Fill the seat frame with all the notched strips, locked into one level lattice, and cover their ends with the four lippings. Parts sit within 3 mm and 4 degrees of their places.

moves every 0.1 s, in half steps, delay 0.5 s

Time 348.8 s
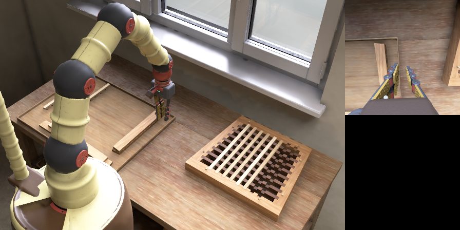C543 R484819594501600498580498439020e452669532

R407496545
R408496544
R409494545
R412494544
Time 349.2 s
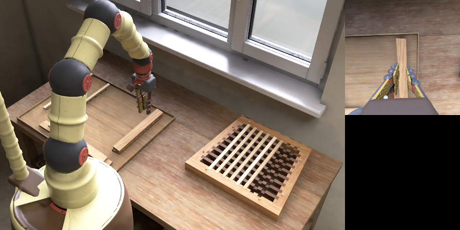C543 R464819604501600498580498439020e441670537

R410496543
R409496545
R408496546
R411494546
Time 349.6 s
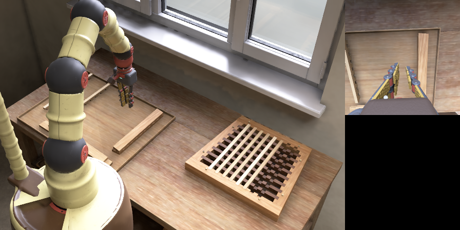C543 R444818615501600498580498439020e431672543

R415494543
R423494541
R429498535
R434502534
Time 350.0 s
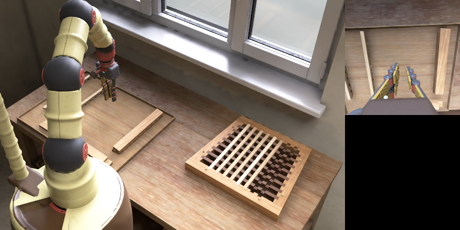C543 R425818625501600498580498439020e421675548

R440514528
R457528522
R475540511
R490544501
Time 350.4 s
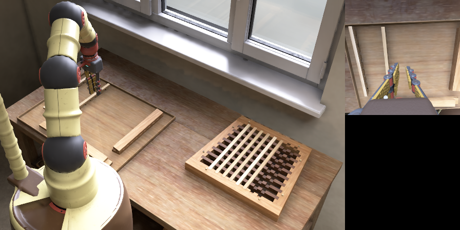C543 R407818635501600498580498440020e411680553

R498538496
R500530496
R499524495
R499518495
